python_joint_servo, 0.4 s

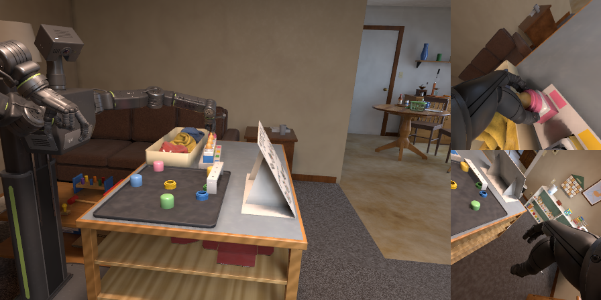R joints 30 127 -24 101 138 -60 -26, 385 -473 332, 0 0 -100, 96 29 0, 56, tips 13 5 105, 20 74 105, 5 74 105, -9 34 55, -18 33 50. L joints 98 47 -120 40 75 -77 92, 581 599 104, 0 0 -100, 9 -100 0, 44, tips 13 -10 105, 20 -66 105, 5 -67 105, -8 -34 55, -18 -33 50. Torso joints 668. Base. Camera 839 -1155 521, -10 96 -27, 99 11 4
right.servo_j([0.525, 2.212, -0.426, 1.770, 2.403, -1.039, -0.447])
right.gripper.move(0.056)
right.move_thumb(0.013, 0.005, 0.105)
right.move_index(0.020, 0.074, 0.105)
right.move_middle(0.005, 0.074, 0.105)
right.move_ring(-0.009, 0.034, 0.055)
right.move_little(-0.018, 0.033, 0.050)
left.servo_j([1.705, 0.826, -2.099, 0.693, 1.306, -1.347, 1.613])
left.gripper.move(0.044)
left.move_thumb(0.013, -0.010, 0.105)
left.move_index(0.020, -0.066, 0.105)
left.move_middle(0.005, -0.067, 0.105)
left.move_ring(-0.008, -0.034, 0.055)
left.move_little(-0.018, -0.033, 0.050)
torso.move(0.668)
base.move(0.000, 0.000, 0.000)

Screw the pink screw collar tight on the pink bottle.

right.servo_j([0.528, 2.213, -0.427, 1.772, 2.404, -1.040, -0.447])
right.move_index(0.020, 0.073, 0.105)
right.move_little(-0.017, 0.033, 0.050)
left.servo_j([1.778, 0.997, -2.099, 0.968, 1.213, -1.176, 1.420])
left.gripper.move(0.027)
left.move_thumb(0.014, -0.028, 0.102)
left.move_index(0.019, -0.056, 0.104)
left.move_middle(0.005, -0.058, 0.104)
left.move_ring(-0.008, -0.034, 0.053)
left.move_little(-0.018, -0.033, 0.048)
